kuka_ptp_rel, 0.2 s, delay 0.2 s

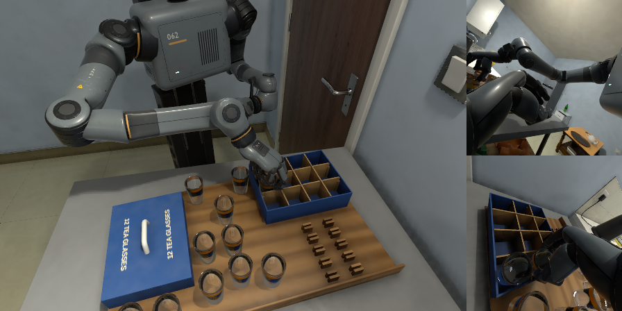R joints 57 54 -72 119 37 -61 61, 547 -23 89, 1 1 -100, 90 44 2, 42, tips 17 18 123, 26 76 125, 6 76 124, -13 42 57. L joints -37 15 -14 141 103 -71 -18, 244 -10 149, -42 -89 -15, -76 44 -47, 15, tips 17 -31 123, 25 -63 124, 6 -63 124, -14 -63 121. Torso joints 685. Camera 916 -343 627, -64 37 -68, 54 84 -5

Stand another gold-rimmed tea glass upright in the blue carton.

R: PTP_REL {A1 -0.02, A2 0.04, A3 0.01, A4 0.08, A5 -0.02, A6 -0.02, A7 0.03}
R: GRIP(45.1)
R: SET_thumb({thumb_x -0.3, thumb_y -3.9, thumb_z 0.3})
R: SET_index({index_x 0.0, index_y 1.5, index_z 0.0})
R: SET_middle({middle_x 0.0, middle_y 1.5, middle_z 0.0})
L: PTP_REL {A1 -0.05, A2 0.01, A3 -0.02, A4 0.05, A5 -0.02, A6 0.01, A7 -0.02}
L: GRIP(15.6)
